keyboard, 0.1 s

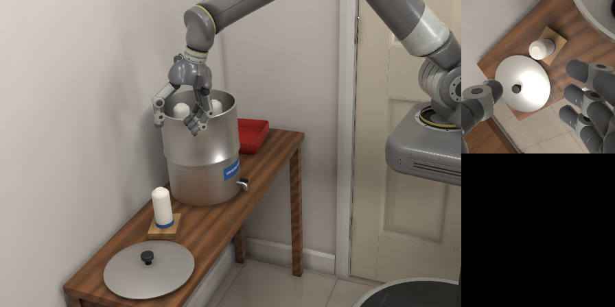R -184 650 1423, -33 94 -6, 86 33 40, 69, tips 0 -53 176, 30 38 178, 0 40 178, -30 38 178. Base. Camera 1640, -3 47 88, 100 7 0

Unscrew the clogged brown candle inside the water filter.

> d5 r6 w19 k1 e5 l2 x22 thumb 0 3 0 index 0 -4 0 middle 0 -3 0 ring 0 -4 0
